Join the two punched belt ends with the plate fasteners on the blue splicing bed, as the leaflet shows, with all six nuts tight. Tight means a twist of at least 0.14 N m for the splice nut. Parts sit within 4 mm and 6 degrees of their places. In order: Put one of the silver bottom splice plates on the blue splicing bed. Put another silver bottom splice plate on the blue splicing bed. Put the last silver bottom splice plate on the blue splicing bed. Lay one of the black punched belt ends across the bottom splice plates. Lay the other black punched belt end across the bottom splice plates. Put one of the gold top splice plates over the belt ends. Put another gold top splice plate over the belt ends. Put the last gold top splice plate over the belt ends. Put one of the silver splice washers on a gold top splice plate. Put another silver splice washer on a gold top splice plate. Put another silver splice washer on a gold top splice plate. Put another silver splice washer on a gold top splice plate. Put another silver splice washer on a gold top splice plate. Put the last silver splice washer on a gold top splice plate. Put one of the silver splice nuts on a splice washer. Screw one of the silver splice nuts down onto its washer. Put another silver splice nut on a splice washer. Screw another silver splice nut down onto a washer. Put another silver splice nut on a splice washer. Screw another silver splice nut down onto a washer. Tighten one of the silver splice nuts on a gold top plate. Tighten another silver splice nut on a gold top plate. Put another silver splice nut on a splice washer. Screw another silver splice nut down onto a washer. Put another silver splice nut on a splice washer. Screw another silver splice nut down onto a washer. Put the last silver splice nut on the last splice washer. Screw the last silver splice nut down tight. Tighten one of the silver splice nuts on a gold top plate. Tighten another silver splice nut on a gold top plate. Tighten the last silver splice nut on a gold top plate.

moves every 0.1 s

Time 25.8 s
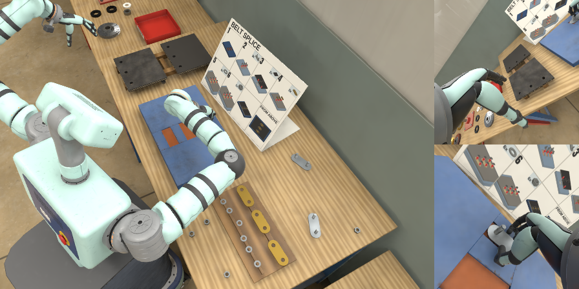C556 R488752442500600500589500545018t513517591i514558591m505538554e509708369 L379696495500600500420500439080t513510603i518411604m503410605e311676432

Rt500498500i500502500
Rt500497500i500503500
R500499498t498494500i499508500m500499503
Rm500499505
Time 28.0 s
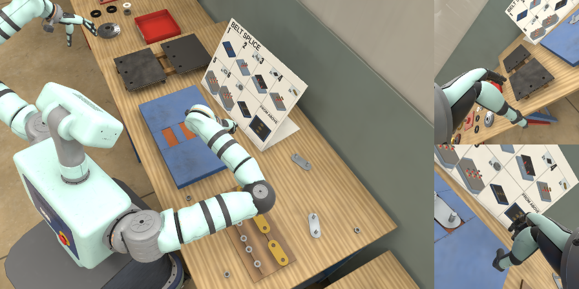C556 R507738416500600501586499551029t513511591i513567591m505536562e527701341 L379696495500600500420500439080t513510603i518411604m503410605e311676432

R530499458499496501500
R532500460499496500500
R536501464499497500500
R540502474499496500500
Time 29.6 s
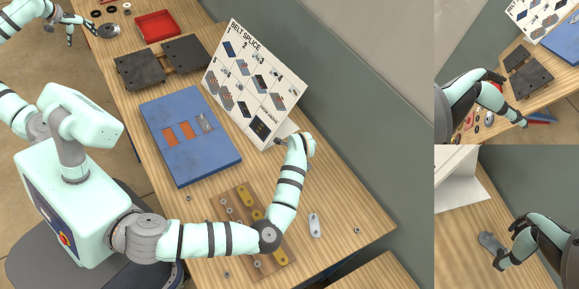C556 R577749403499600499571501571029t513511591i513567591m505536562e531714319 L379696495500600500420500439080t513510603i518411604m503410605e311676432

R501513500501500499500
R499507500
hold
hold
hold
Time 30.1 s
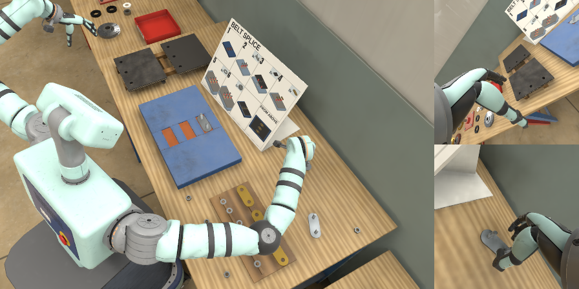C556 R577752403500600500570500571029t513511591i513567591m505536562e531716319 L379696495500600500420500439080t513510603i518411604m503410605e311676432

hold
hold
R499503498500499500500
R499508497
R499510497
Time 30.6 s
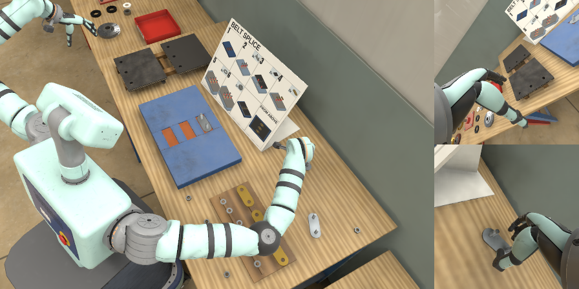C556 R577753403500600500570500572029t513511591i513567591m505536562e531717318 L379696495500600500420500439080t513510603i518411604m503410605e311676432

R499510498
R499509498
R500508499
R500505499
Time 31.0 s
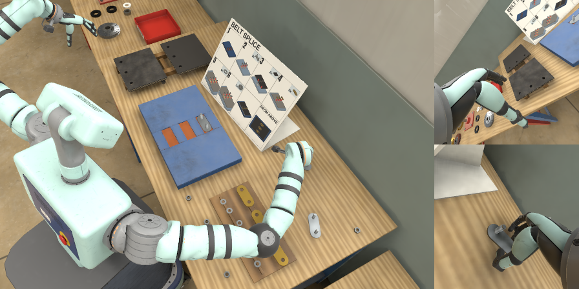C556 R577759402500600500570500572029t513511591i513567591m505536562e530719318 L379696495500600500420500439080t513510603i518411604m503410605e311676432

R500503498
hold
R499499499
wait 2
Rt501503499i500497500
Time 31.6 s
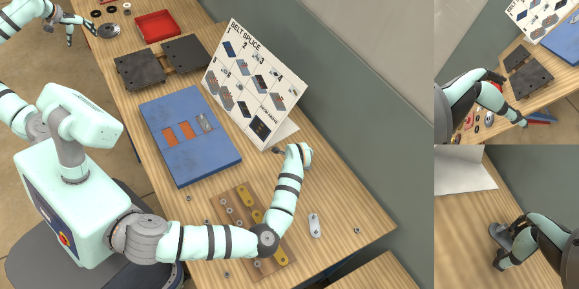C556 R577760402500600500570500572028t512511591i513567591m505536562e530720318 L379696495500600500420500439080t513510603i518411604m503410605e311676432

Rt501506499i500495500
hold
R500499499t501504500i501495500
Ri500495500
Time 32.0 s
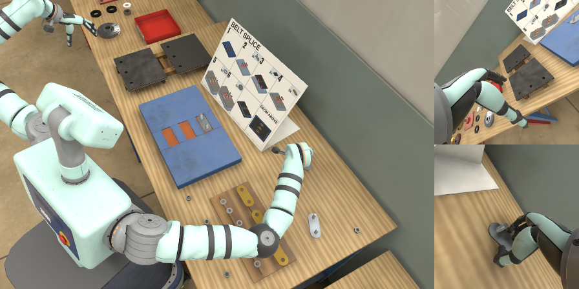C556 R577760402500600500570500572020t514517590i514562591m505536562e530720318 L379696495500600500420500439080t513510603i518411604m503410605e311676432

hold
Rt499497500i500500501
Rt499499500i500498500m500500499
Rt500501500i501497499m500500497
Rt500503500i501496499
Rt501504499i501496499m500500497
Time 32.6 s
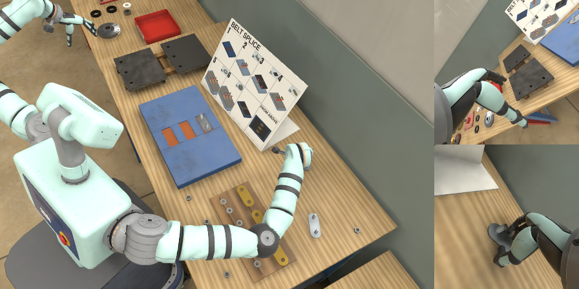C556 R577760402500600500570500572019t513517590i514559591m505537560e530720318 L379696495500600500420500439080t513510603i518411604m503410605e311676432

Ri500496499m500500497
hold
Rt500503499m500500497
R499496499
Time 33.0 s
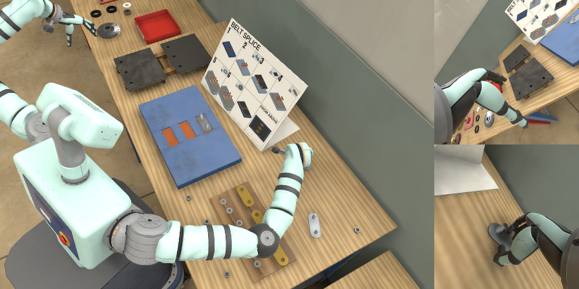C556 R577760402500600500570500572018t514517591i514559591m505537557e530720318 L379696495500600500420500439080t513510603i518411604m503410605e311676432

R499493499
R500491499i501495499m500501498
R499491499
R499491499
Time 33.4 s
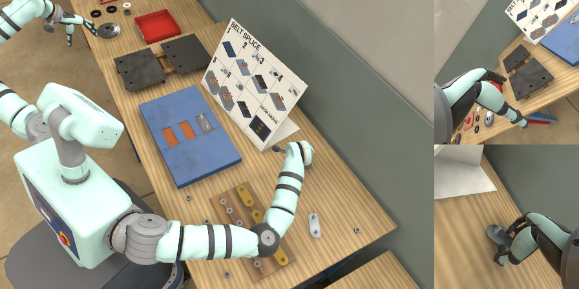C556 R577757402500600500570500572018t514518591i514559592m505537554e531719318 L379696495500600500420500439080t513510603i518411604m503410605e311676432

R499491499
R499492499
R499492499
hold
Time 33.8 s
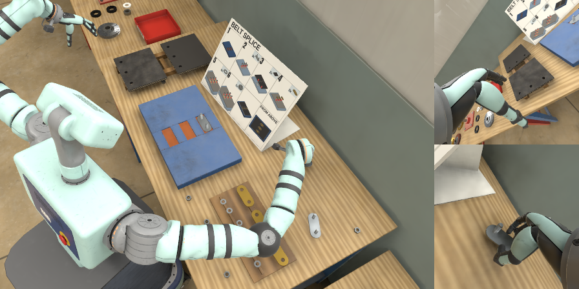C556 R577754402500600500570500572018t514518591i514559592m505538554e531718318 L379696495500600500420500439080t513510603i518411604m503410605e311676432

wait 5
R499498499
hold
hold
R499492498
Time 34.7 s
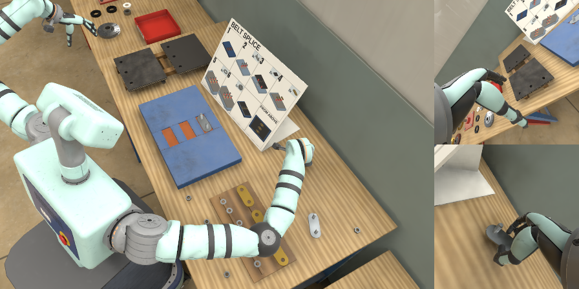C556 R576754402500600500570500572018t514518591i514559592m505538554e531717318 L379696495500600500420500439080t513510603i518411604m503410605e311676432

R497486497
R495482496
R493479495
R486479494500501500500
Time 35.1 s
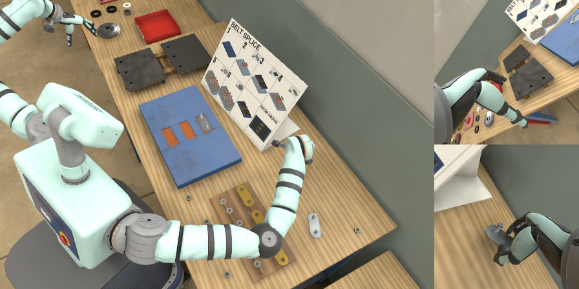C556 R575747401500600500570500572018t514518591i514559592m505538554e531714316 L379696495500600500420500439080t513510603i518411604m503410605e311676432

R478482493500502500500
R471487492500504501500
R465493492500504501500
R462498492500504500500
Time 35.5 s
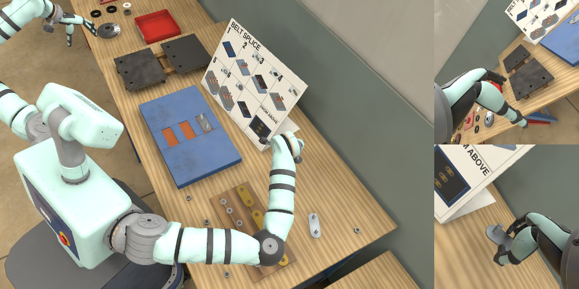C556 R563742398500600500573500568018t514518591i514559592m505538554e532711310 L379696495500600500420500439080t513510603i518411604m503410605e311676432

R461499492500505501500
R461498492500505501500
R461497492499505501500
R461497493499505501500
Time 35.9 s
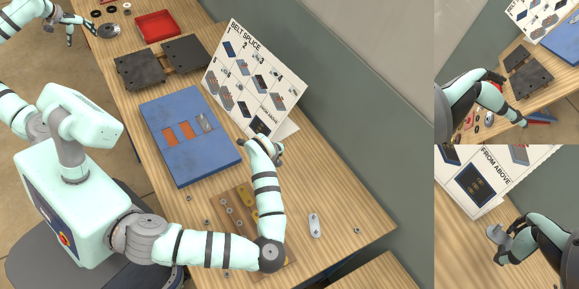C556 R546742395500600500578500562018t514518591i514559592m505538554e531708306 L379696495500600500420500439080t513510603i518411604m503410605e311676432

R461497493500504501500
R460497494500504500500
R460497496499504500500
R460498501499504501500
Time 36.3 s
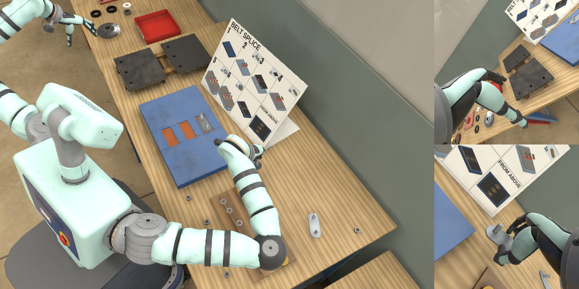C556 R528741393501600500582499557018t514518591i514559592m505538554e532705308 L379696495500600500420500439080t513510603i518411604m503410605e311676432

R460498506500504501500
R461497511500504501500
R463497514499503501500
R466498519499502500500
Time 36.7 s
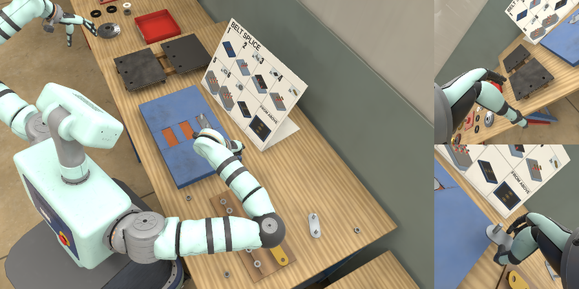C556 R513741396500600500585500552018t514518591i514559592m505538554e532703322 L379696495500600500420500439080t513510603i518411604m503410605e311676432

R468499524500502500500
R470499526
R471499526500502501500
R472499526e485497540
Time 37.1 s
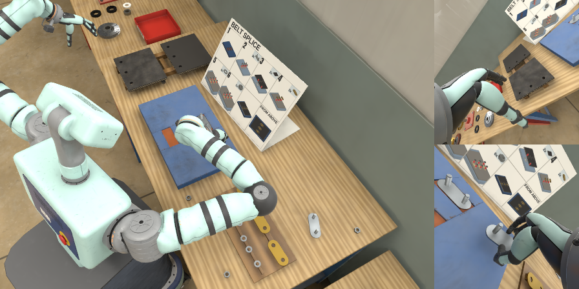C556 R498742409500600499587500549018t514518591i514559592m505538554e527699341 L379697495500600500420500439080t513510603i518411604m503410605e311676432

R472499526501501500500e483499538
R472499525501501500500e481498537
R472499525501501500500e479498535
R473498525501501500500e478498532
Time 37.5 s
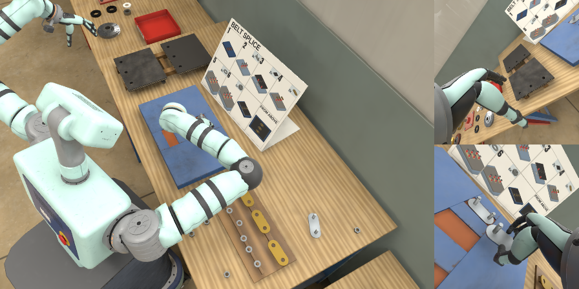C556 R485742421500600499588500548018t514518591i514559592m505538554e519697358 L379697495500600500420500439080t513510603i518411604m503410605e311676432

R475497522501501500500e478498529
R477498519501501501500
R480499516501501501500
R485501513
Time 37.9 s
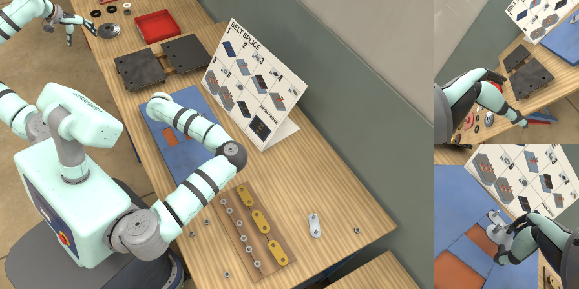C556 R475742431500600499589500546018t514518591i514559592m505538554e509695369 L379697495500600500420500439080t513510603i518411604m503410605e311676432

R490505510
R494506505500500500500
R498506501
R499503499
